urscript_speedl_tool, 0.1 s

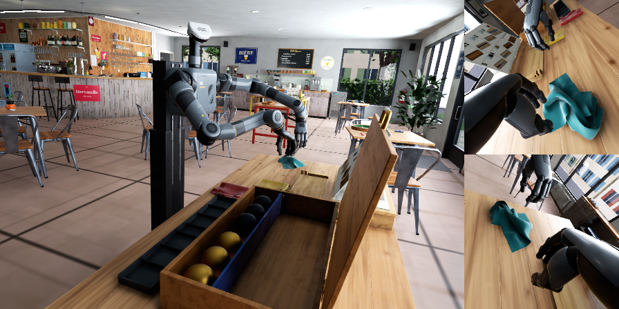R 299 380 1519, -1 100 0, 90 0 44, 29, tips 17 24 123, 26 70 125, 6 69 125, -15 70 121. L 420 382 1741, 0 100 0, 1 0 100, 35, tips 17 -21 124, 26 -72 125, 6 -72 125, -15 -73 121. Base. Camera 495, 1 26 97, 100 -6 0

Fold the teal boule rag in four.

speedl(in_tool([0.089, 0.115, 0.043, 0.00, -0.04, 0.26]), a=5) # right
rq_move(175) # right
set_thumb([0.000, 0.000, 0.000]) # right
set_index([0.000, 0.000, 0.000]) # right
set_middle([0.000, 0.009, -0.010]) # right
set_ring([0.000, 0.000, 0.000]) # right
speedl(in_tool([-0.050, -0.027, 0.026, -0.07, -0.02, 0.68]), a=5) # left
rq_move(164) # left
set_thumb([0.000, 0.000, 0.000]) # left
set_index([0.000, 0.000, 0.000]) # left
set_middle([0.000, 0.000, 0.000]) # left
set_ring([0.000, 0.000, 0.000]) # left
set_base([0.000, 0.000, 0.00])
